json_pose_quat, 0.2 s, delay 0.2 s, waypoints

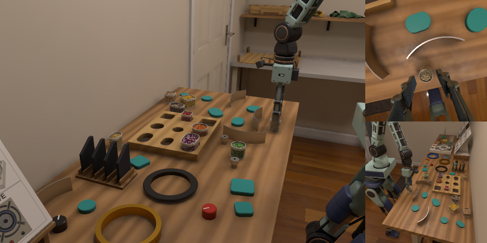R 328 -165 68, 0 0 -100, -10 -99 0, 54. Base. Camera 387 924 496, 23 -88 -41, -97 -26 0
{"arm": {"position": [0.328, -0.165, 0.068], "rotation": [0.001, -0.999, 0.051, -0.001], "gripper": 0.054}, "base": [0.000, 0.000, 0.000]}

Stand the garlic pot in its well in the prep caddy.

{"arm": {"position": [0.329, -0.163, 0.048], "rotation": [0.000, -0.999, 0.052, 0.000]}}
